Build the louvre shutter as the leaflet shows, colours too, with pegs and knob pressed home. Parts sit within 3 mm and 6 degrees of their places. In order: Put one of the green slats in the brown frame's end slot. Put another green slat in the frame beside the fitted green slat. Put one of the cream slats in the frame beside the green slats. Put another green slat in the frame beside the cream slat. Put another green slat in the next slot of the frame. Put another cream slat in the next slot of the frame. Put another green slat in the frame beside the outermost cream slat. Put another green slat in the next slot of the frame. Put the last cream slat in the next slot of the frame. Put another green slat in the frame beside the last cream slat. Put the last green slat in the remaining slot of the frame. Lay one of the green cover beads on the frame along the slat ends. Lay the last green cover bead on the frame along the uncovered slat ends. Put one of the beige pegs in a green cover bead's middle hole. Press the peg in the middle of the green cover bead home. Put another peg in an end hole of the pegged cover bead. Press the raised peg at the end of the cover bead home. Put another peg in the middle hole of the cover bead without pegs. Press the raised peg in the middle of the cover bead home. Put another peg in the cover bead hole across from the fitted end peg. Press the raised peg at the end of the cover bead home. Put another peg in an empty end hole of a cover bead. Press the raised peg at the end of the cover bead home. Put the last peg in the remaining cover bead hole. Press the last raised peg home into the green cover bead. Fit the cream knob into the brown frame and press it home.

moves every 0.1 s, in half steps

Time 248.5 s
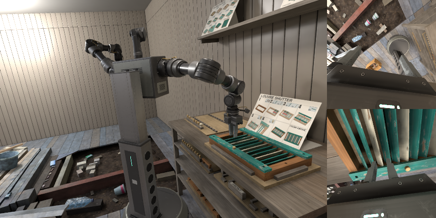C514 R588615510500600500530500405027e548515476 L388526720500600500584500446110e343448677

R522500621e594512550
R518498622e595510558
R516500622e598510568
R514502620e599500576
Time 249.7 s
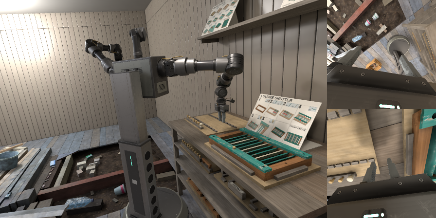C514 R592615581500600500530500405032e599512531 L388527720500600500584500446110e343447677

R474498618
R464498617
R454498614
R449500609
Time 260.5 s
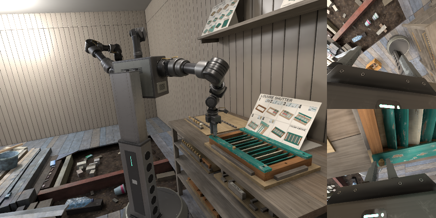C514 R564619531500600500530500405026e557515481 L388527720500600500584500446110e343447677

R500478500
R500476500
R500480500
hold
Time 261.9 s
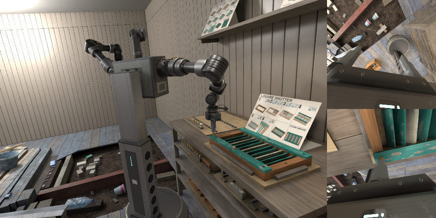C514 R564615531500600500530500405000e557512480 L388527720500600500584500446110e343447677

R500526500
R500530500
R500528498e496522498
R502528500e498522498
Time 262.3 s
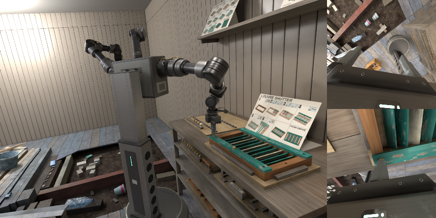C514 R564619531500600500530500405000e558515481 L387527721500600500584500446110e343447677

R502522500
R502518500
hold
hold
hold
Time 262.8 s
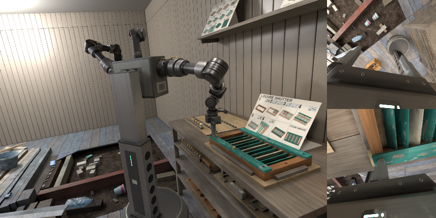C514 R564620531500600499530499405000e558516481 L387527721500600500584500446110e343448678

R502496500
R504476502502500500510
R511466513502500500507
R515468530500500500515
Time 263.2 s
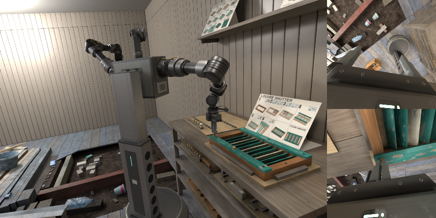C514 R566616533500600500530500405004e558514481 L388526720500600500584500446110e343448677

R530482559
R546494585500500500522
R558502602
R555506610500500500511
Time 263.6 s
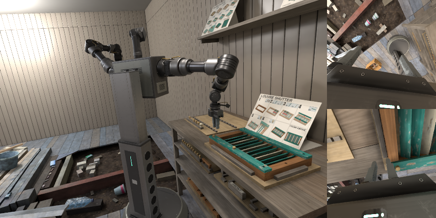C514 R574614549500600500530500405032e576513494 L388527720500600500584500446110e343448677

R543504617
R530502624
R516500626
R507500627
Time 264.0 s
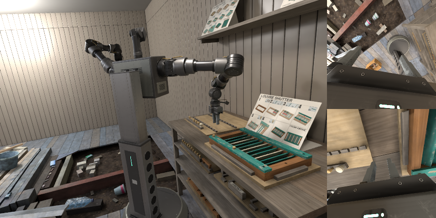C514 R579615570500600500530500405032e595513520 L388527720500600500584500446110e343447677

R500500625
R494500624
R485500625
R478500622
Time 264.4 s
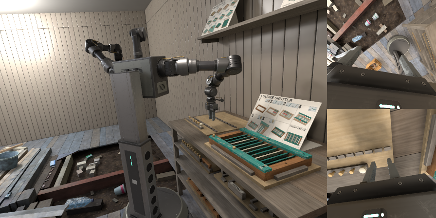C514 R578615597500600500530500405032e604514549 L388527720500600500584500446110e343447677

R468498619
R460498619
R452498618
R446500615e478504639
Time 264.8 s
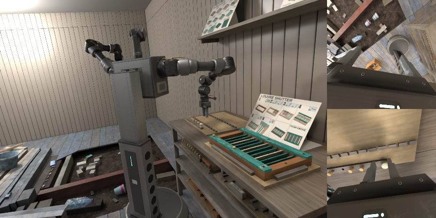C514 R570615620500600500530500405032e604515576 L388527720500600500584500446110e343447677

R441500609e471498632
R437500606
R433502604
R434508596
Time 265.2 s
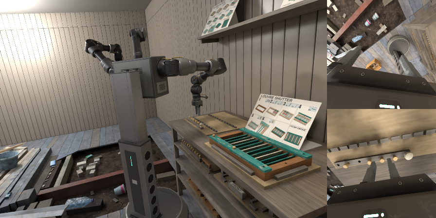C514 R557615641500600500530500405032e596516601 L388527720500600500584500446110e343448677

R446522573
R463534551
R483536524
R495528510
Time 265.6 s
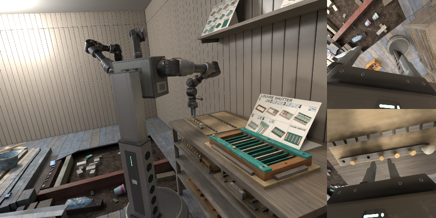C514 R551621650500600499530499405032e589521613 L388527721500600500584500446110e343448677

R500516500
R500508498
R500504500
hold
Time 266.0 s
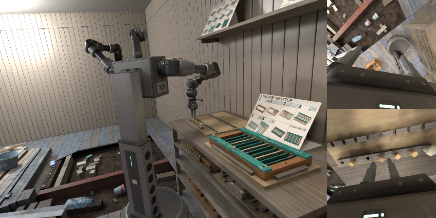C514 R551623649500600500530500405032e589523613 L388527720500600500584500446110e343448677

hold
hold
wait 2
R500514500
R500530500
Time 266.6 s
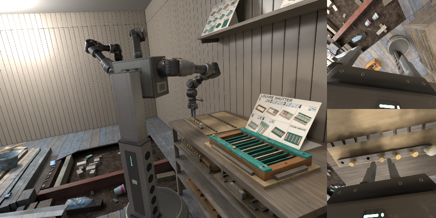C514 R551623650500600500530500405032e589523613 L388527720500600500584500446110e343448677

R500536498
R500528498
R500516498
R500506500
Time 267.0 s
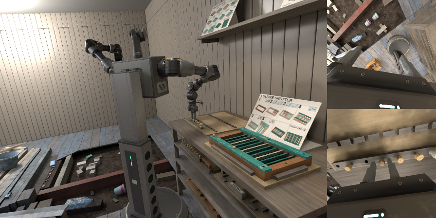C514 R551629649500600500530500405032e588528613 L388527720500600500584500446110e343448677

hold
R500500500500500500468
hold
hold
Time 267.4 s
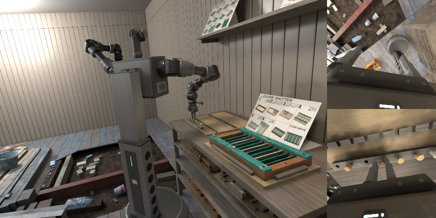C514 R551629650500600500530500405017e588528613 L388527720500600500584500446110e343448677

hold
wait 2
R500496500
R500476500
R500450500e508460501
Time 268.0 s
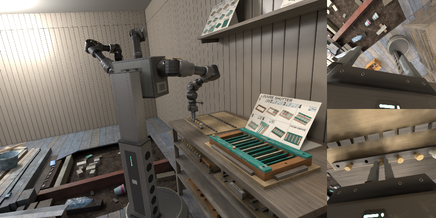C514 R551628649500600500530500405016e588527613 L388527720500600500584500446110e343448677

R504420496e515436495
R509404491
R527414475
R547438456
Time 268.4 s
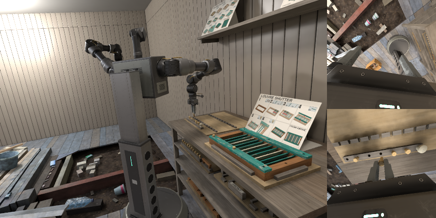C514 R552614649500600500530500405016e592514610 L388527720500600500584500446110e343448677

R569470435
R582490422
R589500412
R588502408e536490377
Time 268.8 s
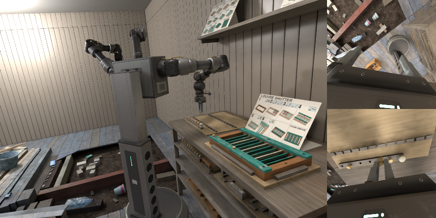C514 R568608634500600500530500405016e600511591 L388527720500600500584500446110e343448677

R580500407
R574498403
R568500400
R565500394
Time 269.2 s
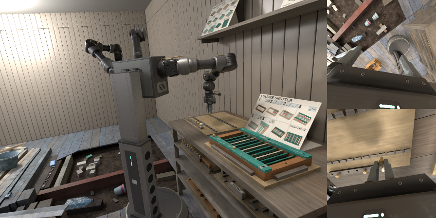C514 R581608618500600500530500405016e605510567 L388527720500600500584500446110e343448677

R559502389
R553500389
R549500388
R548500386
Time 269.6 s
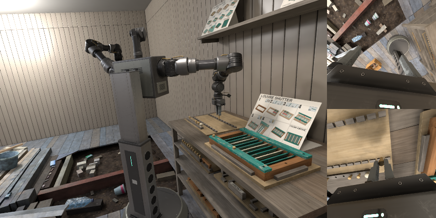C514 R594608594500600500530500405015e602510541 L388527720500600500584500446110e343448677

R546500384
R544500386
R542500384
R540500383
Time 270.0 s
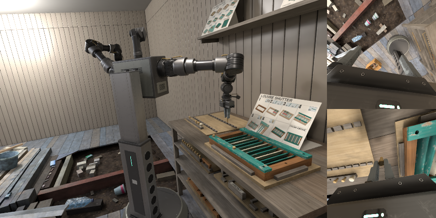C514 R602608572500600500530500405015e594511519 L388527720500600500584500446110e343448677

R538500383e437512405
R536500383
R538500383
R540500383
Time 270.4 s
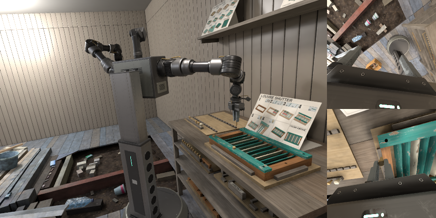C514 R609608552500600500530500405015e583514502 L388527720500600500584500446110e343448677

R544500386
R547500388e465502464
R552500387e476500476
R555500391e487498487
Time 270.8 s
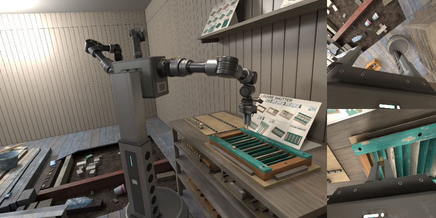C514 R619608527499600500530500405015e575514494 L388527720500600500584500446110e343448677

R559500391e496496498
R559500395e509498507
R551502409
R542506426
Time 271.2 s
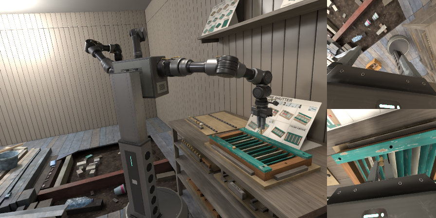C514 R630608507499600500530501405015e576513495 L388527720500600500584500446110e343448677

R527512452
R515512475
R505510490
R502506498
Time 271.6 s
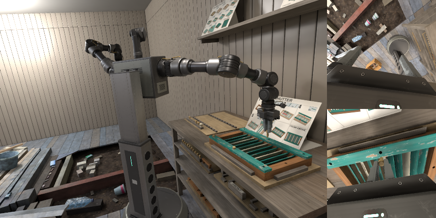C514 R633610500500600500530500405015e579513497 L388527720500600500584500446110e343448677

hold
R500502502
hold
hold
hold
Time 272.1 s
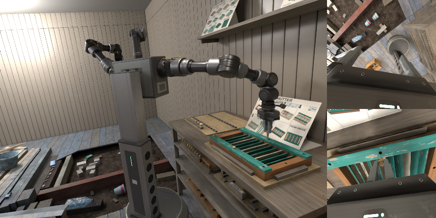C514 R633611500500600500530500405015e579513498 L388527720500600500584500446110e343448677

R510502505
R519506508
R521510508
R512514503
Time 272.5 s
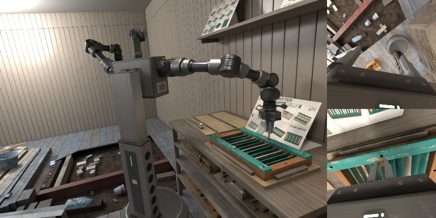C514 R636612502500600500530500405015e582513501 L388527720500600500584500446110e343448677

R504516500
R500518500
R500520500
R500524500
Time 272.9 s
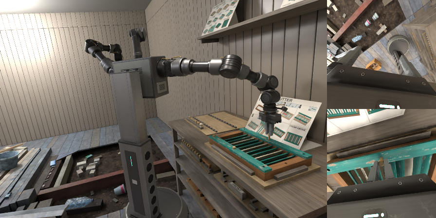C514 R637616502500600500530500405015e583514503 L388527720500600500584500446110e343448677

R500524500
R500522500
hold
R500508500
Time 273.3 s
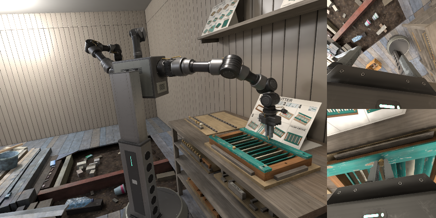C514 R637619502500600500530499405015e585514504 L388527721500600500584500446110e343448677

hold
hold
R500504500
R500500500500500502511
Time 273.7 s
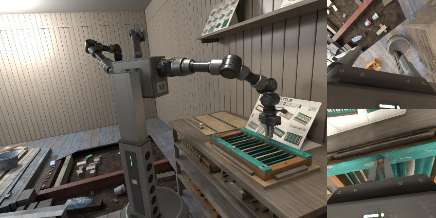C514 R637619502500600500530500405015e585514504 L388527720500600500584500446110e343448677

hold
Re502494504
hold
R498496500
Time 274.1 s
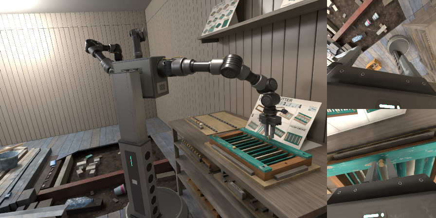C514 R637619502499600499530500405026e585514505 L388527720500600500584500446110e343448677

R498488502
R500480500
R500476500
R500480500
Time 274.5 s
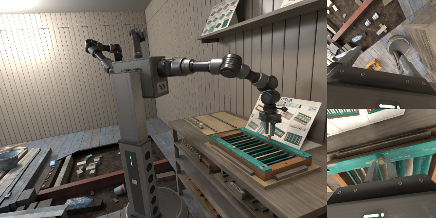C514 R637616502500600500530500405026e584513503 L388527720500600500584500446110e343448677

R500488500
hold
hold
R500500500500500500474
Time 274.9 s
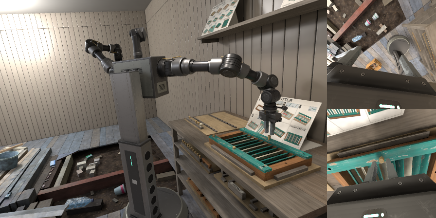C514 R637614502499600500530500405026e584513503 L388527720500600500584500446110e343448677

hold
hold
hold
R500502502
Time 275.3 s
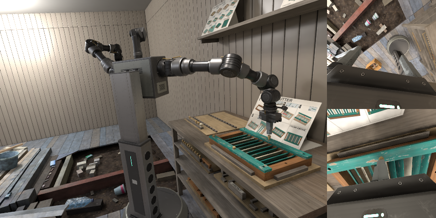C514 R637614501499600500530500405000e584512503 L388527720500600500584500446110e343448677

R500512502
R500522502
R500528500
R500530500
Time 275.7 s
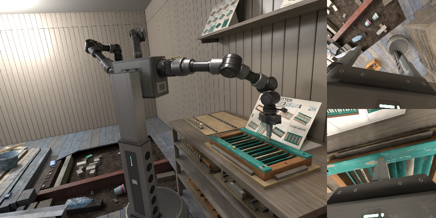C514 R636617502499600500530500405000e585513504 L388527720500600500584500446110e343448677

R500530500e512496517
R502528498
R502522498
hold
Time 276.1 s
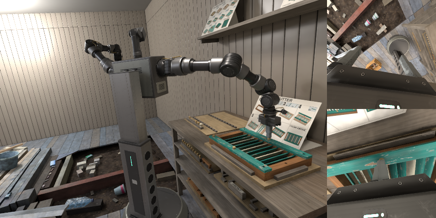C514 R636620502500600500530500404000e586512506 L387527721500600500584500446110e343448678

hold
hold
R502496500
R500478502502500500510
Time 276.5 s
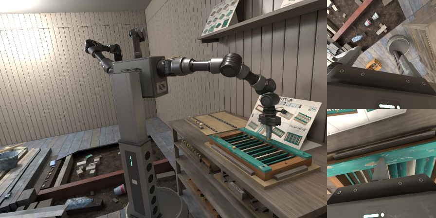C514 R636619502500600500530500405000e586512506 L388527720500600500584500446110e343448677

R495466514502500500506
R483466528500500500506
R468478559
R456490582500500500515
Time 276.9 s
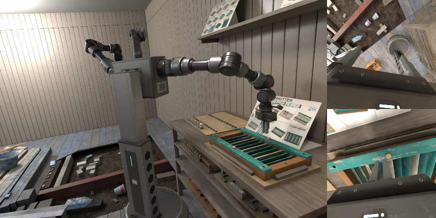C514 R632614509500600500530500405015e582510501 L388527720500600500584500446110e343447677

R450500599e485500484
R445504605500500500508e493508489
R445504607
R443502609500500502507
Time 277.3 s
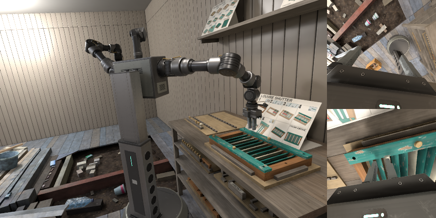C514 R622615529500600500530500405031e580511499 L388527720500600500584500446110e343448677

R444500613
R446502615
R450502614
R452502614
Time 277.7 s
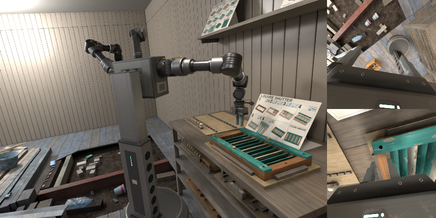C514 R612615551500600499530499405032e586511506 L388527720500600500584500446110e343448677

R454500616
R456500614
R456500614
R454500616e547506595
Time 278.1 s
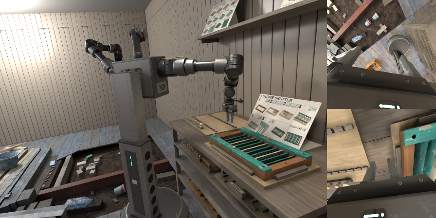C514 R603615573500600500530500404032e595513520 L388527720500600500584500446110e343448677

R452500616e544502603
R451500612e537504608
R447500611e533504616
R443500609
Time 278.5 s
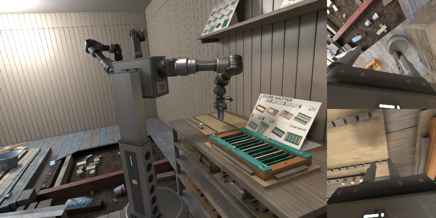C514 R594615592500600500530500404032e602514541 L388527720500600500584500446110e343448677

R441498607
R437498606
R435500606
R433500606
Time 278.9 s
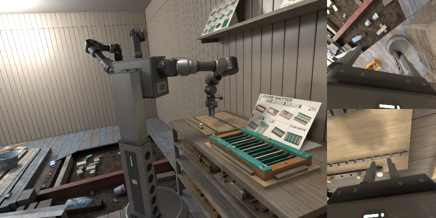C514 R581615615499600500530500405032e605516565 L388527720500600500584500446110e343448677

R433500606e487506625
R433500606e477506628
R435500604e470506624
R435498606e462510619
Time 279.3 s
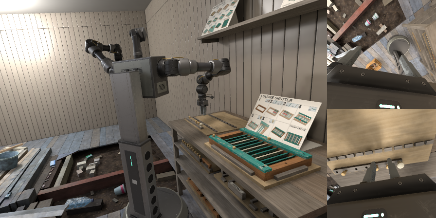C514 R568615636499600499530500405032e600517590 L388527720500600500584500446110e343448677

R435498604e457506612
R435500604e449504611
R435500604
R439500604
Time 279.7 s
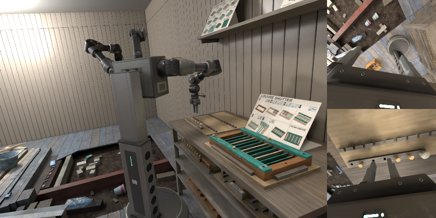C514 R557615653499600499530500405032e591518611 L388527720500600500584500446110e343447677

R440504600
R447512591
R459524566
R473532546
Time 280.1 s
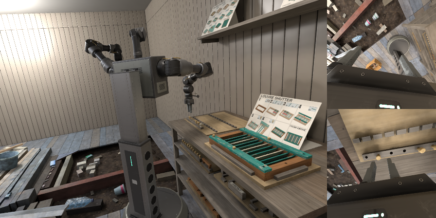C514 R546618672499600499530499405032e578521627 L388527721500600500584500446110e343447677

R488532521
R495526508
R500516502
R500508500
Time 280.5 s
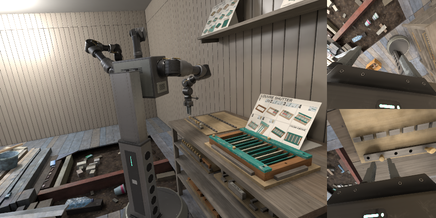C514 R545622674499600500530500405032e575525630 L388527720500600500584500446110e343447677

hold
hold
hold
hold
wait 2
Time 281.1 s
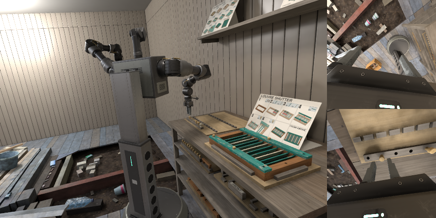C514 R545623674499600500530500405032e575525629 L388527720500600500584500446110e343448677

R500516500
R500532498
R500538498
R502530500
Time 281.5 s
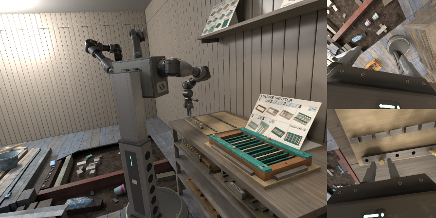C514 R545628674499600500530500405032e574528629 L388527720500600500584500446110e343448677

hold
hold
R500500500
R500500500500500498468
hold
